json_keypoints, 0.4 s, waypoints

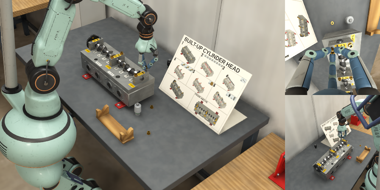R 422 -106 1026, 1 -1 -100, -75 66 -1, 8, tips 0 -12 146, 11 6 147, -11 6 147. Base. Camera -476 -1208 1988, 49 61 -62, 79 -62 1
{"arm": {"points": [421.8, -105.8, 1146.4, 433.2, -115.8, 1026.5, 411.8, -97.0, 1026.3], "thumb": [0.0, -12.1, 146.5], "index": [10.8, 6.1, 146.8], "middle": [-10.6, 6.1, 146.7]}, "base": [0.0, 0.0, 0.000]}

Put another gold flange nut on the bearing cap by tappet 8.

{"arm": {"points": [423.4, -104.1, 1145.4, 431.9, -110.6, 1025.4, 416.9, -97.3, 1025.3], "thumb": [0.0, -6.2, 143.6], "index": [2.5, 1.5, 142.2], "middle": [-2.3, 1.6, 142.1]}}
